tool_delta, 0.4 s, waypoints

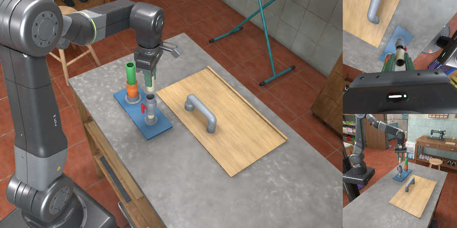R -46 730 738, 0 100 0, -31 0 -95, 24. Base. Camera 958, 2 77 63, 100 -3 0

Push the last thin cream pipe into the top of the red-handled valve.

R497499512500500500476 B500500500
